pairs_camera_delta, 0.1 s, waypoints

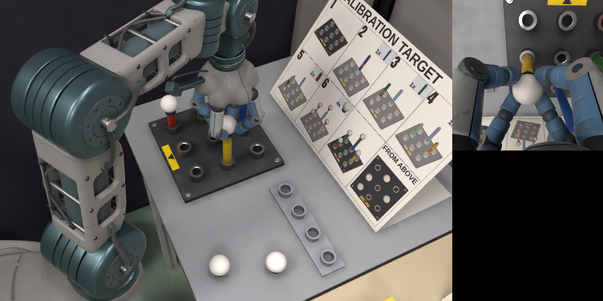R 2 -51 888, 1 61 80, 34 -75 57, 30, tips 0 -24 156, 25 0 156, 0 25 157, -24 0 157. Base. Camera 823, -1 -61 -80

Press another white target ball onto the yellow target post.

position x=+0 y=+4 z=+3 rotation rx=+0.1 ry=-0.2 rz=+0.2 grip=-15 thumb thumb_x=+0 thumb_y=+26 thumb_z=-16 index index_x=-42 index_y=+2 index_z=-30 middle middle_x=+0 middle_y=-42 middle_z=-30 ring ring_x=+42 ring_y=+2 ring_z=-31 | base forward=-1 left=+0 turn_left=+0.0
